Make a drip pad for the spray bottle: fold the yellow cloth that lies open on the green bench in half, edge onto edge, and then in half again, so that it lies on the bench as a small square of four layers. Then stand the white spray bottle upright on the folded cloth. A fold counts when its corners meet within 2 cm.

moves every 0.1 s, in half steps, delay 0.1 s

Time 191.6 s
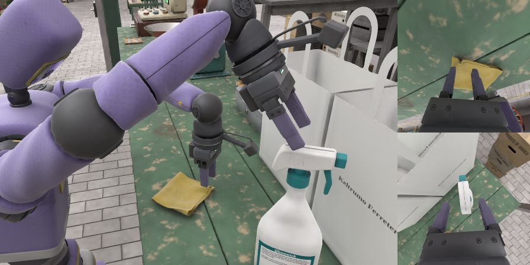C529 R534553347553582477461500408056e464540334 L502615402500600500456500410030e459565439

hold
L497504500500508500500
L501508499500516500500
L503512497499522499500
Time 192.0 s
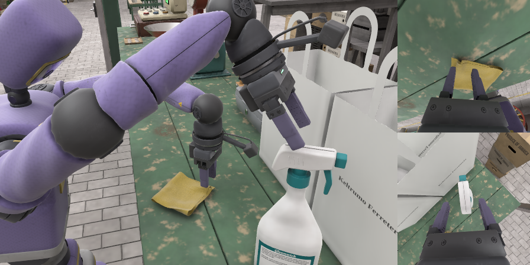C529 R534553347553582477461500408056e464540334 L502615401500600500452500412030e459565439

L503514494499526499500
L500512494500524500500e504532487
L499508499501514499500e505558491
L499504504e503550494
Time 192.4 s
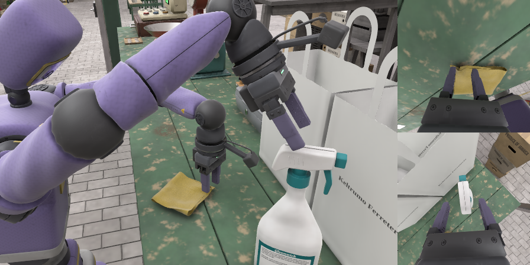C529 R534554347553582477461500408056e464540334 L504618400500600500438500422030e460569437

hold
hold
hold
hold
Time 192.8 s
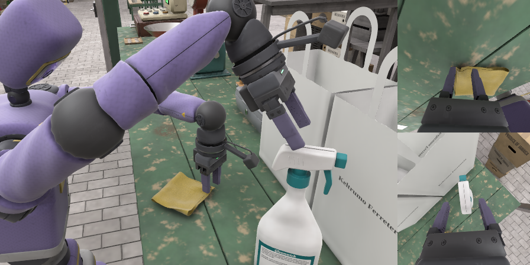C529 R534553348553582477461500408056e464539334 L504618400500600500437500422030e460575437

L494498503
L494496503
hold
hold
